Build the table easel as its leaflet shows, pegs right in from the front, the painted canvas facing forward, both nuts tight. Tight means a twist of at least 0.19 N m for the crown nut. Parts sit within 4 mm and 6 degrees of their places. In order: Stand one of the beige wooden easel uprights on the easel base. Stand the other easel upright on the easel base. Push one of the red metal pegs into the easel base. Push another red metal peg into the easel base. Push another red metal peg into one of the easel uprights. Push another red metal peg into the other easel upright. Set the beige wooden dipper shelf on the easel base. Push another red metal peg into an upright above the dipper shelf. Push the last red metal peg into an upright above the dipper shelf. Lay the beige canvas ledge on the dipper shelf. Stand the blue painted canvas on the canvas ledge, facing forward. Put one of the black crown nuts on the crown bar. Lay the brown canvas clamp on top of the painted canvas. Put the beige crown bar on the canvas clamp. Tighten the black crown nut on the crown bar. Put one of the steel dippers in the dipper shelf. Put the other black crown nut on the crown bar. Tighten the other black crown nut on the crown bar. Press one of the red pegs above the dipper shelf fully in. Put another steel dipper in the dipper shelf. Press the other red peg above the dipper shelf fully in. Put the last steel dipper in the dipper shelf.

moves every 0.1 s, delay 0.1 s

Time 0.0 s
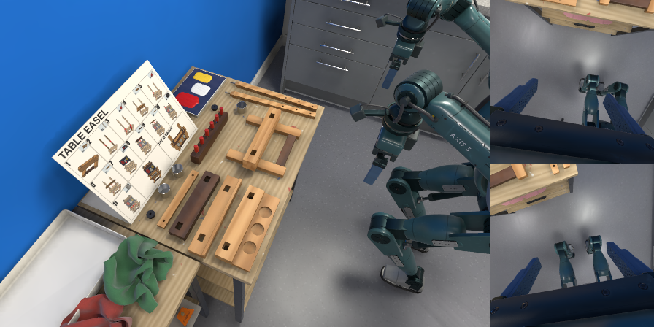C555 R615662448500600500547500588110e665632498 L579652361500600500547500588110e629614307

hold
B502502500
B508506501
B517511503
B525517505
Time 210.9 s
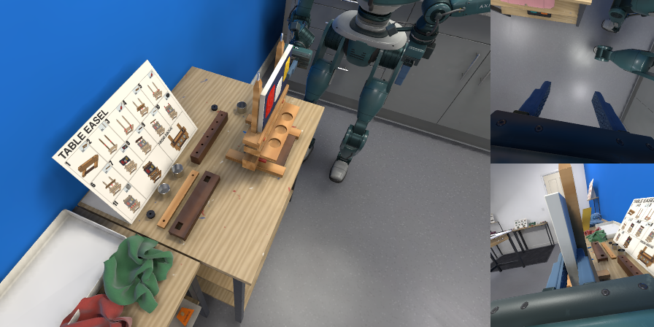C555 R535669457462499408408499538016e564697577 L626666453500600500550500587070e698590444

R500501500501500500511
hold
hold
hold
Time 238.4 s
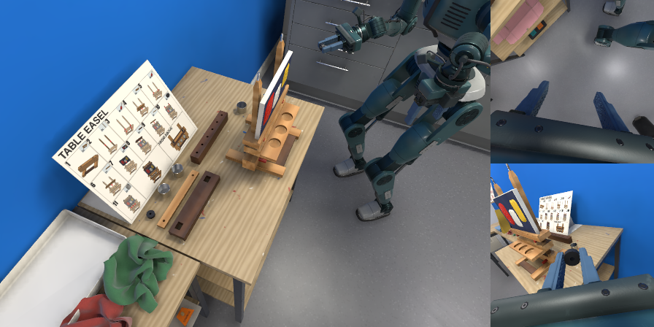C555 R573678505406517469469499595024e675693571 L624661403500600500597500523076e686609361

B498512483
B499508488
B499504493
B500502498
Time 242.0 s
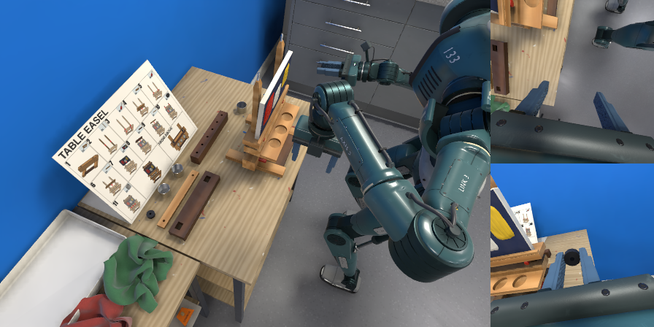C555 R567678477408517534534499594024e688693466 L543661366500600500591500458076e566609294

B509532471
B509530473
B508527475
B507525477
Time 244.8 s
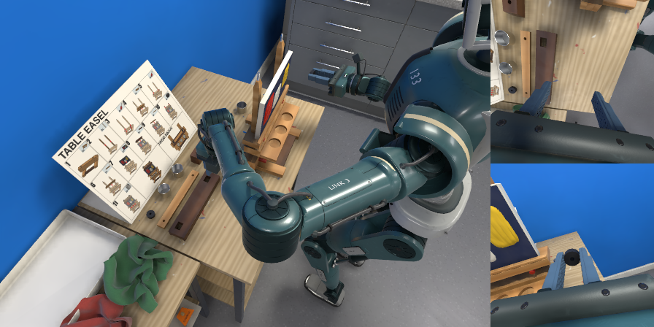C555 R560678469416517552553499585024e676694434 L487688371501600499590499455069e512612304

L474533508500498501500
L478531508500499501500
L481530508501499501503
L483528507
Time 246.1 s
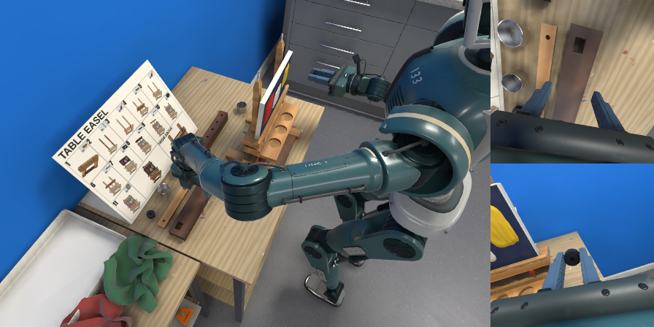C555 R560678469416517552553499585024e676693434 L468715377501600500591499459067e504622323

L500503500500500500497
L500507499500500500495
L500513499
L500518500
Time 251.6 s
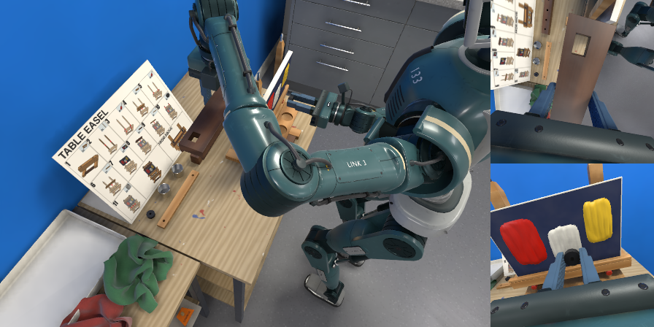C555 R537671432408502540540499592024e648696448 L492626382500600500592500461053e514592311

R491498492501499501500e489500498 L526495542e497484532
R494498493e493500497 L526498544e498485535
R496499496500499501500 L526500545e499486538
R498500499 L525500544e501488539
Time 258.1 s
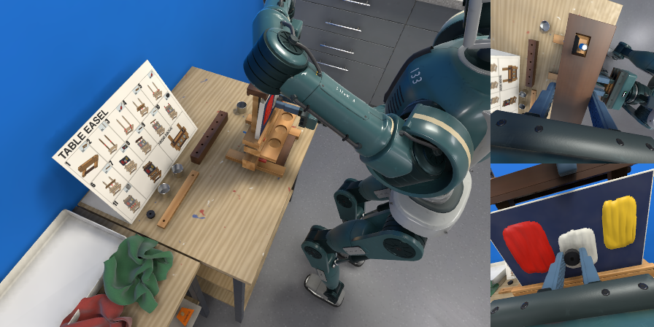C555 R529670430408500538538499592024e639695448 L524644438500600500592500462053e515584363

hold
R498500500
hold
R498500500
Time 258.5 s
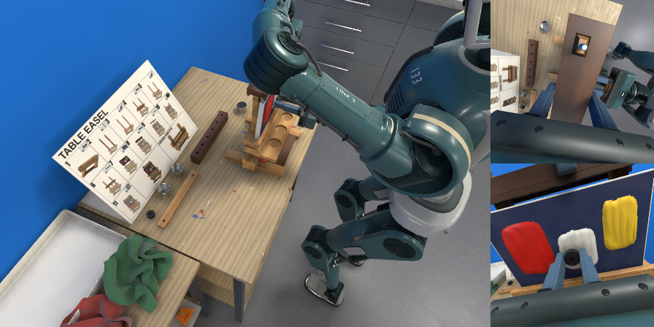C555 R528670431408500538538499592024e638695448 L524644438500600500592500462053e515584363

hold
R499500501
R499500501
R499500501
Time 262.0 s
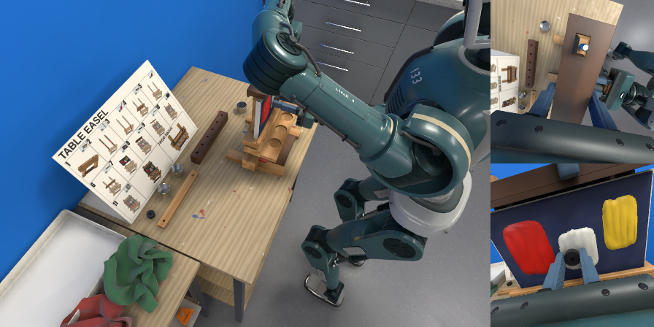C555 R527670431408500538538499592024e637695448 L524645438500600500592500462053e515585363

L500504500
L500503500
L500502500
L499502499
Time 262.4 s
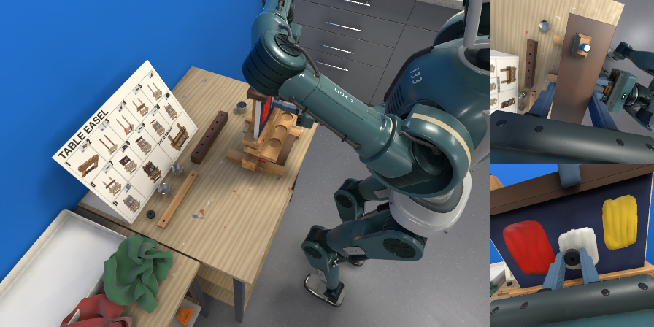C555 R527670431408500538538499592024e637695448 L524647438500600500592500462053e515586364

hold
L500502500
hold
L500500500
hold
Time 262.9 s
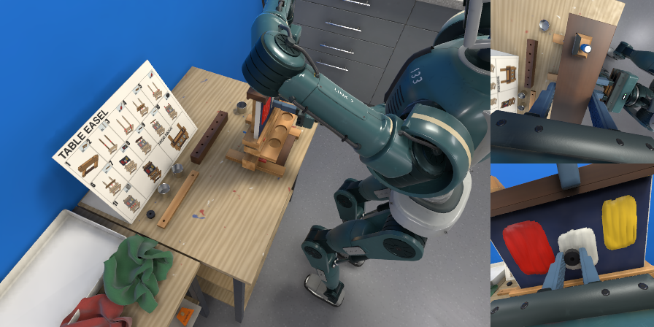C555 R527670431408500538538499592024e637695448 L524647438500600500592500462053e515586364

hold
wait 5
L500500500500500500514
L500500500500500500513
hold
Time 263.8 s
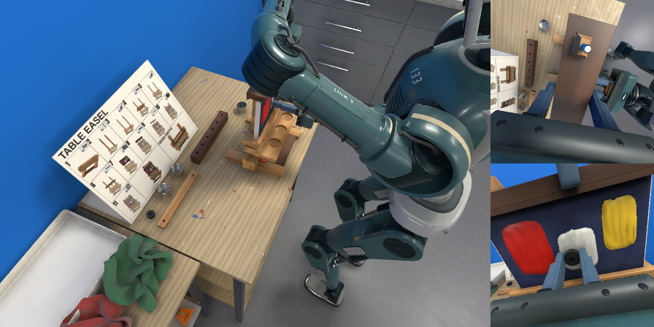C555 R527670431408500538538499592024e637695448 L524647438500600500592500462060e515586364

hold
R501500500 L500499500
R503500499 L500495500
R506500497 L500489500
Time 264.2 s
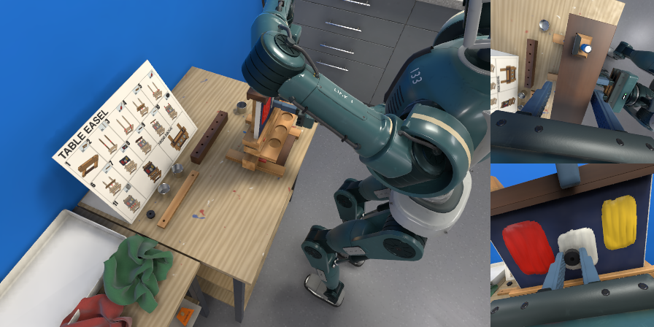C555 R527670431408500538538499592024e638695448 L524647438500600500592500462066e515586363

R510500496 L501481500
R513500496500499500500 L500475498
R515501498500497499500 L498471492
R516504503500495497500 L494469484500500500497e502487483
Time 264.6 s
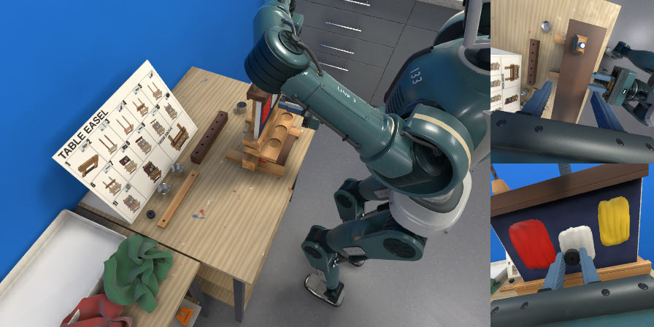C555 R532670430407500537537499593024e641696448 L524638437500600500592500462066e516584363

R515507510500490495500 L487471475500500500507e499489474
R513508517500486494500 L480476468500500500495e496494467
R513508520500484493500 L474486464e494500464
R515508521500484492500 L469495463500501500491e493505464
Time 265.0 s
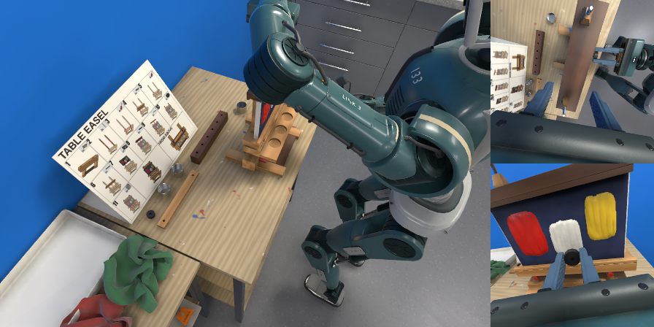C555 R538673435403508521521497598024e650692460 L517627426500600501592501462058e515579352

R516508521500484492500 L466502462e492510465
R516509521499484492500 L465505462499501500495e493512466
R516509521499483492500 L464506462e495513468
R516509522500483492500 L464505462500500500497e497513469
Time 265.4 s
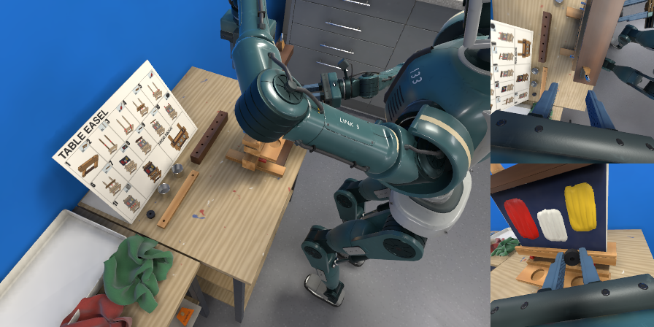C555 R545677444402520497497496600024e661677482 L503627409500600501592500460048e512583336

R516508521500483492500 L466506463500501500500e498513471
R515505520500485491500 L468510467e498512476
R510499518501488491500 L473516476
R506494515502491491500 L477521484
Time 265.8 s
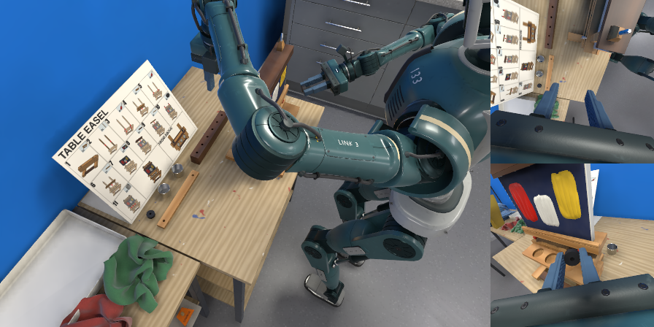C555 R552679453409533473471498596024e668648501 L487632393500600501591500459045e511590322

R502489514503494490500e491455516 L480525489499500500497
R499483513504496489500e489459512 L483529494
R497480512505496489500e488463509 L485531496
R496476513505496488500e488465507 L484535498
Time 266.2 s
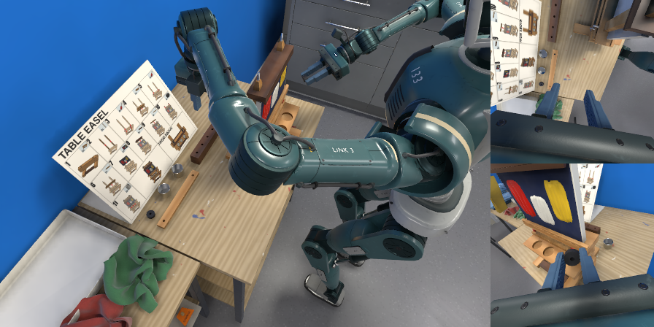C555 R552674459417546469465498593024e665634506 L480643390500600500591500459042e509594321

R495471516506496486500e487464506 L482540499
R495468518507496485500 L480544499501500500496
R495465518507495484500 L479545498e494515505
R495465518507495484500 L479547496e494515507
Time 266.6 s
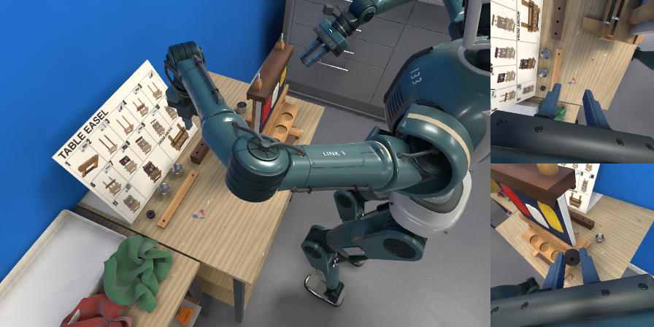C555 R550659467432567470458497590024e658616508 L471663389501600501591499459038e506603323

R495466518508495484500 L478546497500500501500
R495466518508495484500 L478547497
R494465518508496483500 L481546498
R495466518508496484500 L485545500500500500503
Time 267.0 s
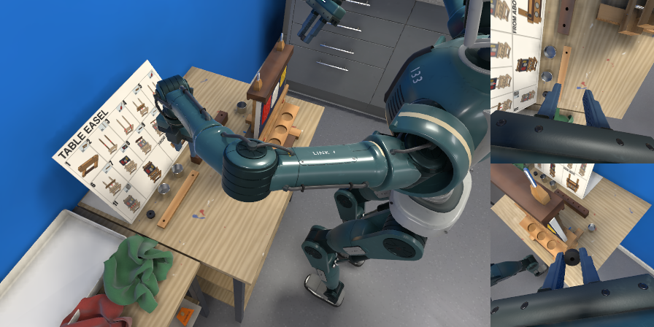C555 R548646474450583474451498587024e650609508 L463681388500600500591500459038e505609326

R496467518507496485500 L489543501e497517515
R498473516506497487500 L492542501500500501496
R498480511504498491500 L494542501
R499488506503499495500 L496540501
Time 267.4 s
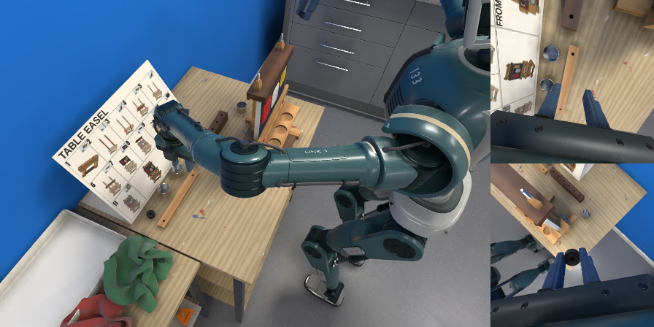C555 R547633481470593480446500584024e637599504 L458700388500600500591500459037e503618332

R500496503 L496537501
L496531501
L497522501
L498512500
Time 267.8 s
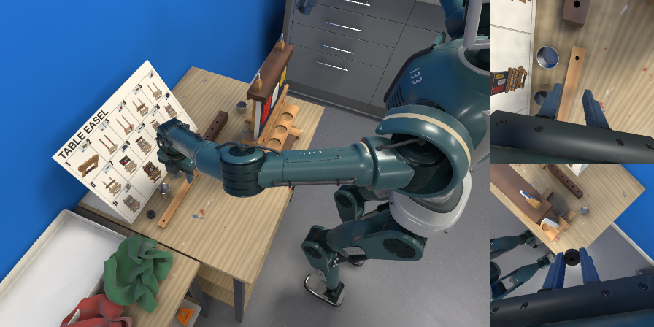C555 R547631482472594482446500584024e634597503 L457715388500600500591500459037e503627338

hold
R500500500
hold
L500500500
L500501500
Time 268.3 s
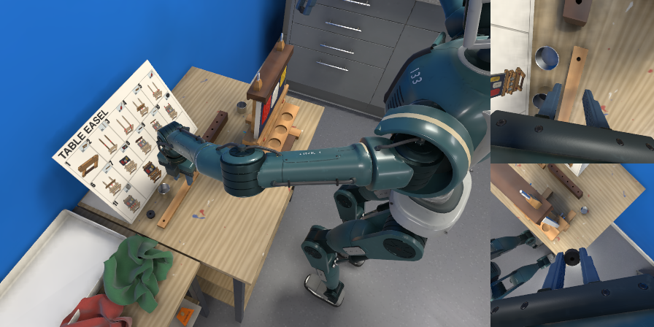C555 R547631482472594482446500584024e634597503 L456717388500600500591500459037e503629339

L500503500
L500504500e500500504
L500505500e500500504
L500506500
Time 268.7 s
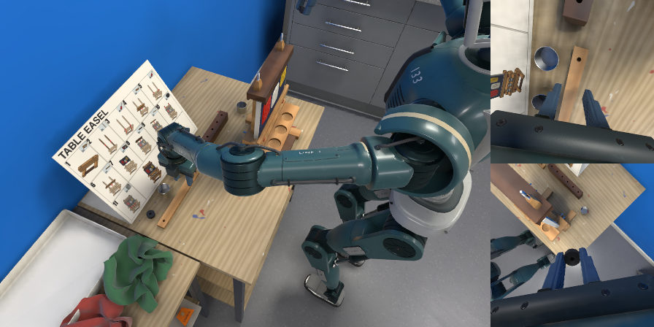C555 R546631482472594482446500584024e634596503 L456718388500600500591500459037e503629340

L500506500
L500505500
L500505500
L500505501
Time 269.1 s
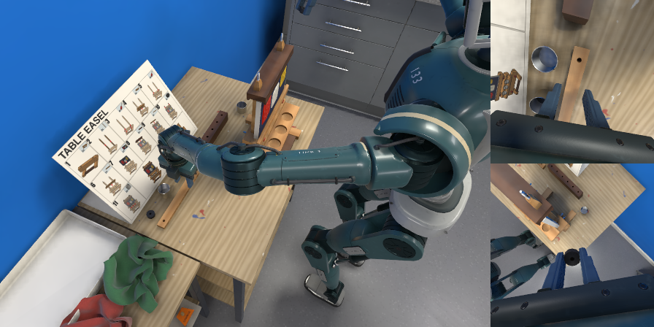C555 R547631482472594482446500584024e634597503 L456721388500600500591500459037e503630341

L500506501
L500506500
L500506499
L500505499
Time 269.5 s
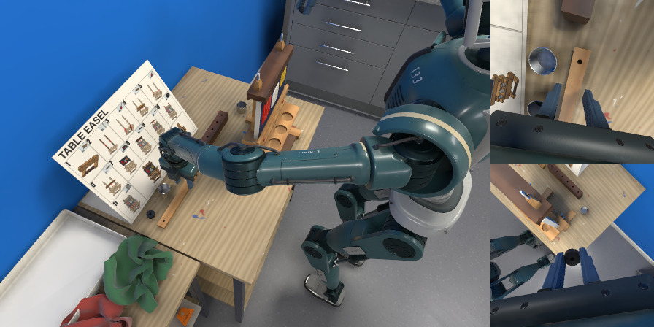C555 R546631482472594482446500584024e634597503 L456723388500600500591500459037e503632342

L500505500
L500505500
L500506500
L500506500
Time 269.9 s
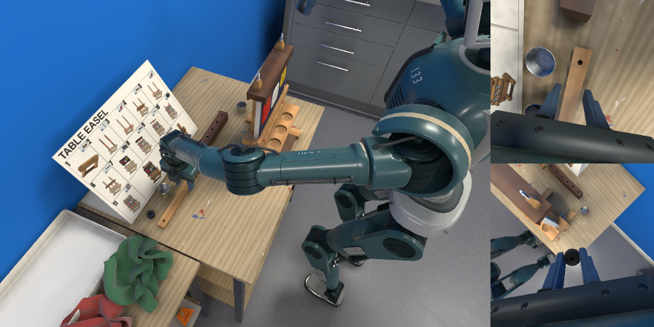C555 R547631482472594482446500584024e634597503 L456725388500600500591500459037e504634342

L500506500
L500506499
L500505499
L500504500
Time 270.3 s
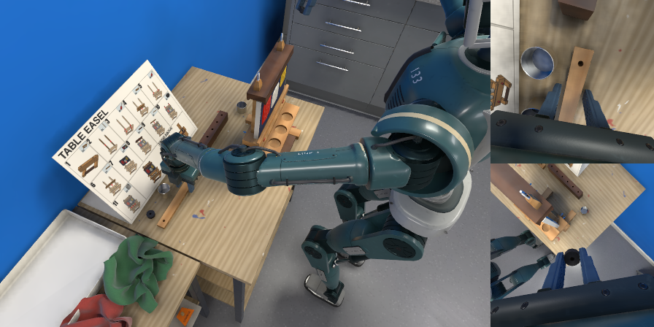C555 R547631482472594482446500584024e634597503 L456728388500600500591500459037e504636343

hold
hold
hold
L500500499500500500463
hold
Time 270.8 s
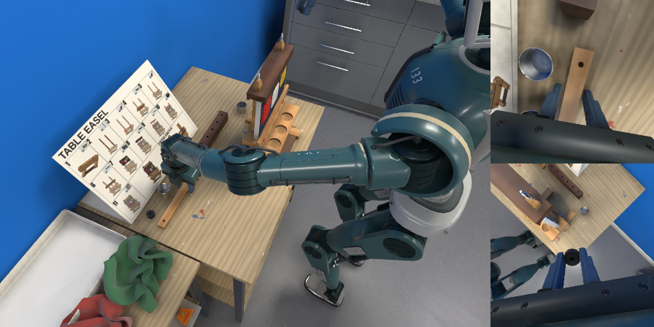C555 R547631482472594482446500584024e634597503 L456729388500600500591500459037e504636344

hold
hold
hold
hold
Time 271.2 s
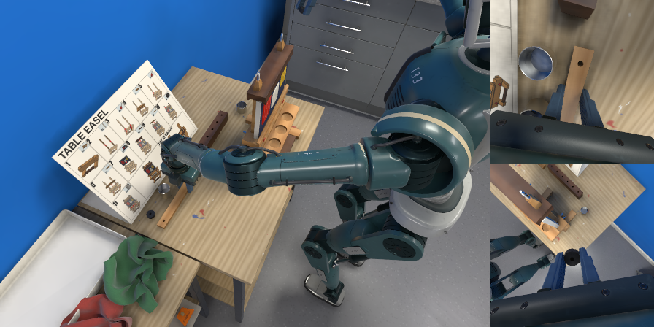C555 R547631482472594482446500584024e634597503 L456729388500600500591500459025e504636343

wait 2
L500496500
L499492501
L500484500
L502477499
L505468496e496476483
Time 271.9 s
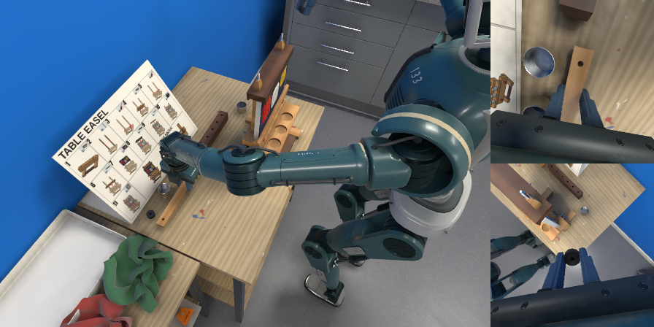C555 R546631482472594482446500584024e634597503 L456725388500600500591500459025e504634342

Re500497499 L509462494e497471478
L514456492e499471473
L517453491e502472472
L518453490e505474470
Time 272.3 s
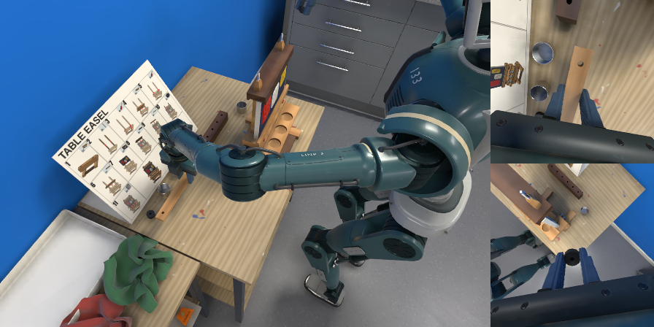C555 R546631482472594482446500584024e634596503 L460709386499600500591501459025e503622332

L518453490e506477473
L516453490e507480476
L515453490e508482478
L516452492
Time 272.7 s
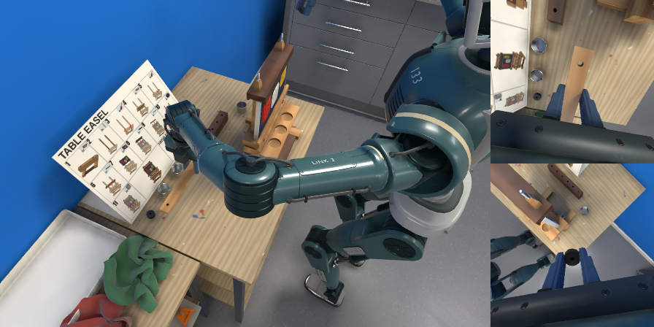C555 R547631482472594482446500584024e634596503 L468689382499600500591501459025e506612320

L516451495
L515451497
L514452498
L514452498e506484494
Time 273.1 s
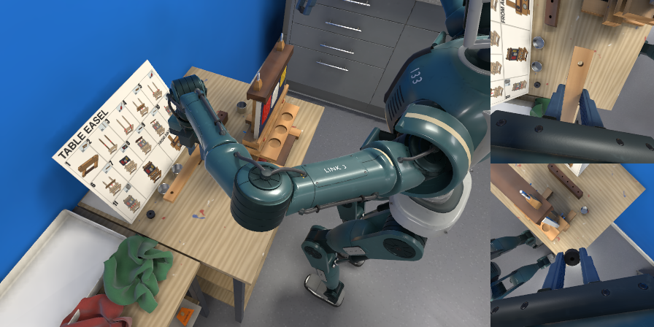C555 R547631482472594482446500584024e634596503 L474668379499600500591501459025e509606312

L515451499e506482497
R500500500 L515451499e506484498
L516452499e505485499
L518455503e504484503
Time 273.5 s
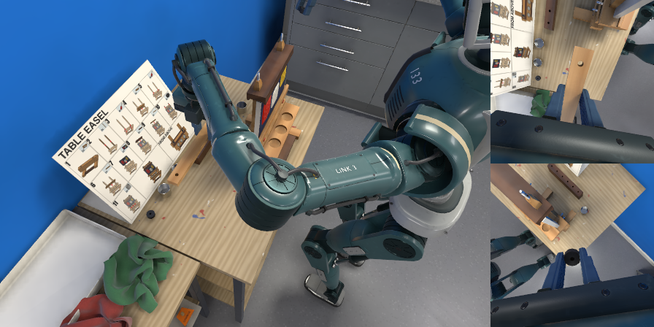C555 R546631482472594482446500584024e634596503 L481647378500600500591501459025e512599310

L519460508500499499500e503483507
L523469518
L526476527500499500500
L527484533
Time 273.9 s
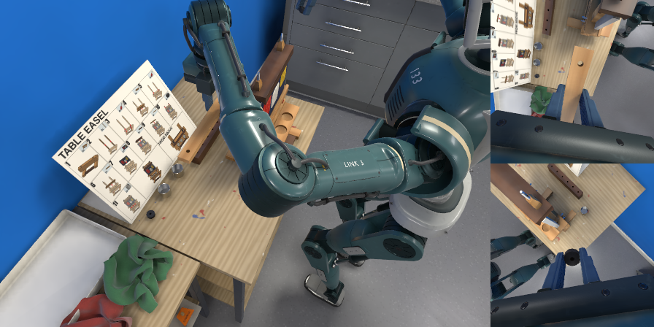C555 R546631482472594482446500584024e634596503 L489629382500600501592500460025e513592312

L526490538
L525497542e499484533
L525501544e500484536
L526501545e501487539
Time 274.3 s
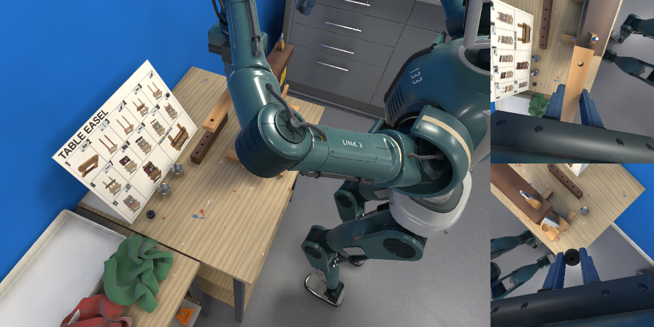C555 R546631482472594482446500584024e634596503 L501625398500600500592500460025e512585325

L525500545e503490540
L524501545e505492541
L524501545e507493542
L523500543e509494541
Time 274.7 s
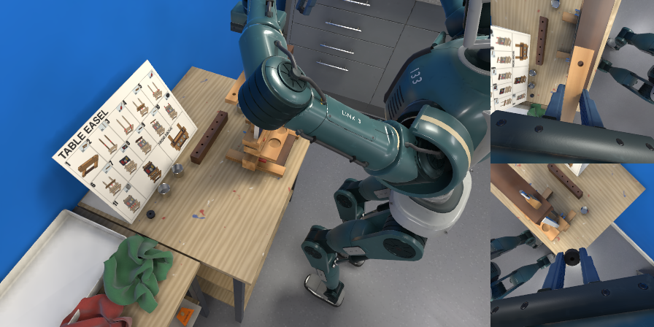C555 R546631482472594482446500584024e634596503 L513625420500600500592500461025e514580348

L521500540e510496539
L517502534e509499533
L513503526e508500525
L509504518
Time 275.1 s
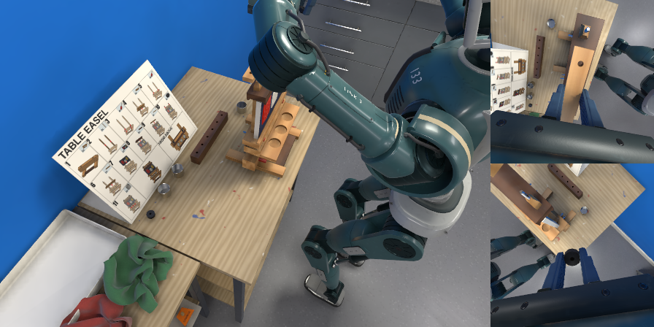C555 R546631482472594482446500584024e634596503 L520625435500600500592500461025e518579360

L506504512
L505504510
L504503509
L503502506
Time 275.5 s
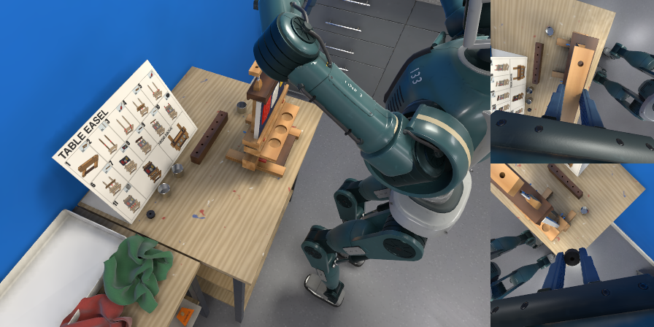C555 R546631482472594482446500584024e634596503 L524627441500600500592500461025e520580366

L502501504
L501501502
hold
hold
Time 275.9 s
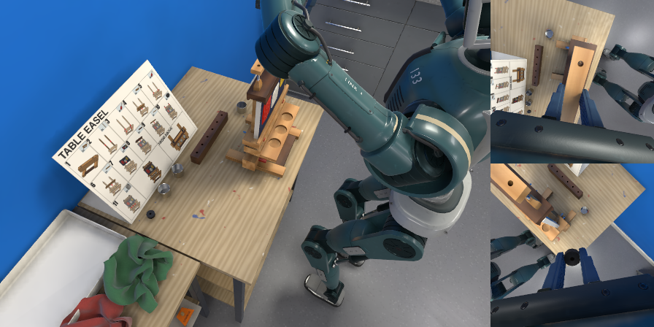C555 R546631482472594482446500584024e634596503 L525628443500600501592500461025e520580368

hold
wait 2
L500501500500499500500
L500503500
L500504500
